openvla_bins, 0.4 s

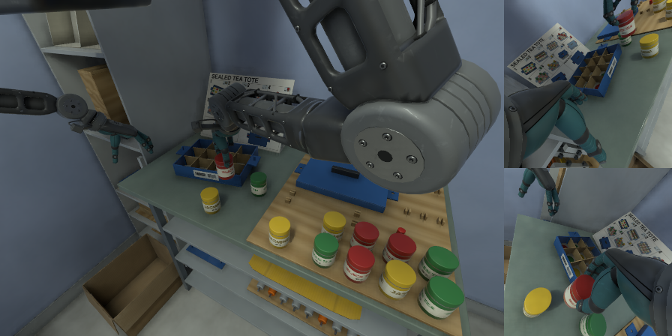R -84 -31 686, 5 81 58, -33 -54 78, 48, tips 15 15 125, 24 77 126, 6 77 125, -10 43 56. L -418 -46 807, 4 81 59, -86 33 -39, 96, tips 15 12 123, 21 -106 124, 4 -106 125, -13 -107 122. Base. Camera 532, -5 -81 -59

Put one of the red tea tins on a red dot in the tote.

112 94 177 127 122 123 87 128 128 128 128 128 128 128 128 128 128 128 128 128 128 128 128 128 128 255 128 128 128 128 128 128 128 128 128 128 128 128 128 128 128
